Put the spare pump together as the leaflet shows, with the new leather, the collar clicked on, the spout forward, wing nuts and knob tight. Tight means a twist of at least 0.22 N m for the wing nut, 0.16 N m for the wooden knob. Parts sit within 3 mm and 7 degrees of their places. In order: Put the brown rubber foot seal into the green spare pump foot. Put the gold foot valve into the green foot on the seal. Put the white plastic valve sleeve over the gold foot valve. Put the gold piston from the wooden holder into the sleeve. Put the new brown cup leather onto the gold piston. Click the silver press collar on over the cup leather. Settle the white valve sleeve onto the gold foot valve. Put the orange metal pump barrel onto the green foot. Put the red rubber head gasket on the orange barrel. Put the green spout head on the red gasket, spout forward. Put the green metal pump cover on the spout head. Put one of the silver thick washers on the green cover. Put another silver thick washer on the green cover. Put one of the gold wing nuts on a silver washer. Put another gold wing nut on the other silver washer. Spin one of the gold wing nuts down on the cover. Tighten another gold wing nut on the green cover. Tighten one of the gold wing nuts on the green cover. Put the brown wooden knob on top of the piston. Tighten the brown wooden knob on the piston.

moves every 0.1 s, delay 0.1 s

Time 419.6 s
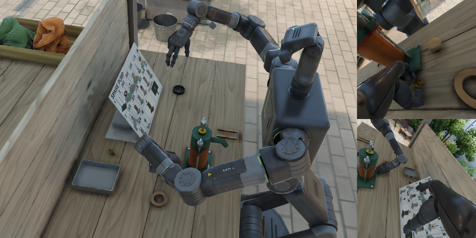C545 R514725561495600493436491424096t515488623i524603625m507606625r490540566l479539560e597708605 L510810467500600499401500484017t517475606i517431608m506457574r490460566l479461560e526740407

hold
hold
hold
Lt501495500i501505500
hold
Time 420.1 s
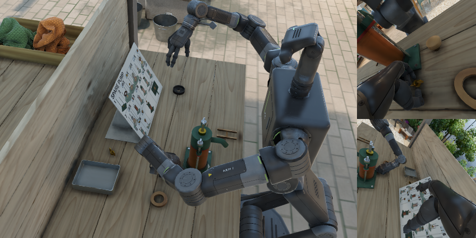C545 R514725561495600493436491424096t515488623i524603625m507606625r490540566l479539560e597708605 L510811467500600499401499484017t517475606i517431608m506457573r490460566l479461560e526741407

Li501505500
Li500505500
Lt500499500i500505500
L500500499t500498500i500502500
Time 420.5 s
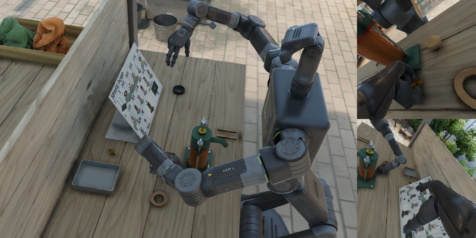C545 R514725561495600493436491424096t515488623i524603625m507606625r490540566l479539560e597708605 L510811467500600499401499484008t517470606i518438608m506457573r490460566l479461560e526741407

Lt500497500i500499500
Lt500496500
Lt500496500
Lt500501499i500501499
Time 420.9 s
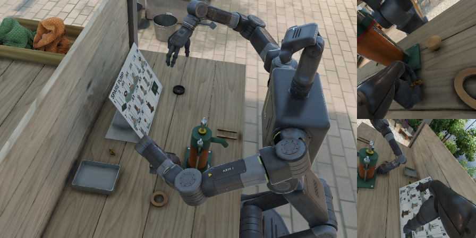C545 R514725561495600493436491424096t515488623i524603625m507606625r490540566l479539560e597708605 L510811467500600499401499484006t517467607i518437608m506457573r490460566l479461560e526741407

Lt500499498i500504498m500500499r500500499l500500499
Lt501497498i501506498m500500497r500500497l500500497
Lt501496498m500500497
Lt501495498m500500497r500500497l501500497
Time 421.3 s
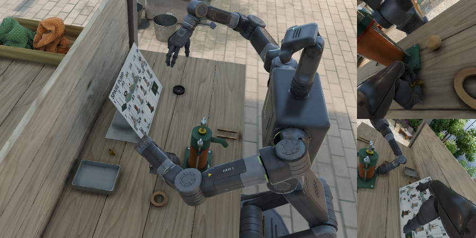C545 R514725561495600493436491424096t515488623i524603625m507606625r490540566l479539560e597708605 L510812467500600499401499484005t518467606i518439607m506457571r490460564l479461558e526741407

Lt500495498i500505498m500500497r500500497l501499498
Li501505498m500500497r500500497l501499498
Lm500500497r500500497l500500498
Lm500500497r500500497l500500498
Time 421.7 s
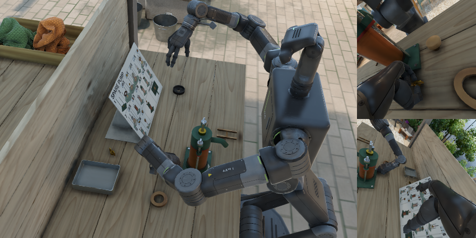C545 R514725561495600493436491424096t515488623i524603625m507606625r490540566l479539560e597708605 L510812467500600498401499484004t518467606i518439607m506457567r490460560l479460555e526741407

hold
L501498499m500499497r500499498l500499498
L501493499e497494498
L501485499
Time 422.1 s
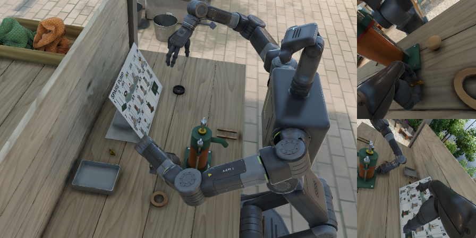C545 R514726561495600493436491424096t515488623i524603625m507606625r490540566l479539560e597708605 L510811467500600499401499484005t518467606i518439607m506456563r491459558l479459552e526740407

L500475499500499500500m500499499r499499499l500499499
L500467499500497500500
L500458498500493499500
L501452496500488498500r500499499e497480480
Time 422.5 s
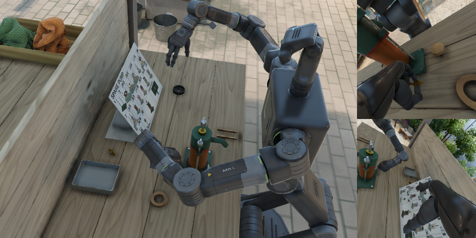C545 R514725561495600493436491424096t515488623i524603625m507606625r490540566l479539560e597708605 L510798467500600498402499479005t517467606i518439607m506455563r490459557l478458551e524735403

L501448496500485498500e497477478
L502446496500485498500e498477479
L505446497500485497500e500479480
L508447496500485497500e501480480
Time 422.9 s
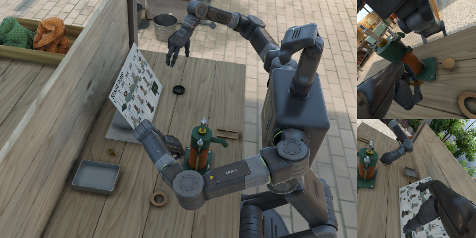C545 R514725561495600493436491424096t515488623i524603625m507606625r490540566l479539560e597708605 L511777465503600499409502459005t517467606i518439607m506455563r490458556l478458551e524725394

L511447496500485498500e502479479
L514448496500486499500e503479480
L519446496500487501500e505477478
L525448497500487501500e506477479
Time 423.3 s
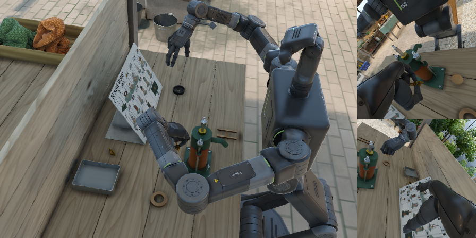C545 R514725561495600493436491424096t515488623i524603625m507606625r490540566l479539560e597708605 L515759465504600499417503444005t517467606i518439607m506455563r490458556l478458551e525719387

L533450499500487502500e507476479
L539457501500487502500e507478482
L543476505499487502500e506484486
L540497508499488501500
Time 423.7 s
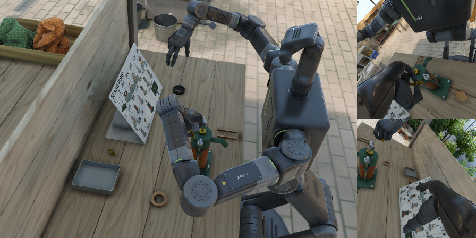C545 R514726561495600493436491424096t515488623i524603625m507606625r490540566l479539560e597708605 L529740465501600499429500430005t517467606i518439607m506455563r490458556l478458551e527709379

L523516506500492500500
L504524501
L496519498
hold
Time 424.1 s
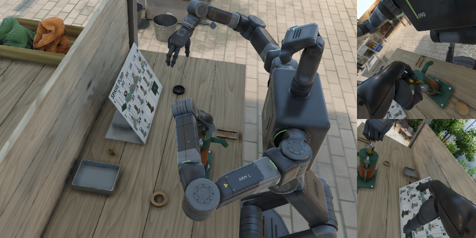C545 R514725561495600493436491424096t515488623i524603625m507606625r490540566l479539560e597708605 L536747467501600499436499423005t517467606i518439607m506455563r490458556l478458551e529711376

hold
L501499499
hold
L501501499
